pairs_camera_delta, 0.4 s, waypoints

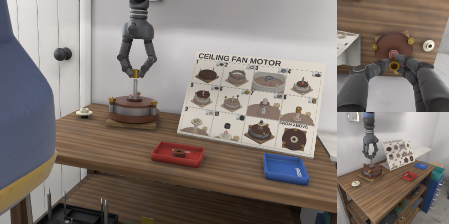R -111 -142 1122, -6 96 26, -97 -12 22, 12, tips 0 -18 176, 15 15 177, -15 17 178. Base. Camera 350, 7 -96 -26

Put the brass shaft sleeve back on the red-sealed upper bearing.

position x=-1 y=+11 z=+3 rotation rx=+0.2 ry=+0.0 rz=+0.2 grip=-11 thumb thumb_x=+0 thumb_y=+12 thumb_z=-5 index index_x=+0 index_y=-9 index_z=-3 middle middle_x=+0 middle_y=-12 middle_z=-4 | base forward=+0 left=+1 turn_left=+0.0
